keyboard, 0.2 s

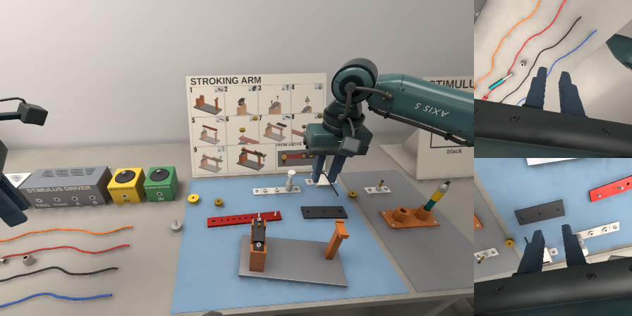R 193 323 359, 0 100 -1, -100 0 0, 26. L -339 265 215, 0 100 1, 57 0 -82, 19. Base. Head -6 37. Camera 1307, 0 60 80, 100 0 0

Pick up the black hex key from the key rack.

R> d31 f18 w30 q1
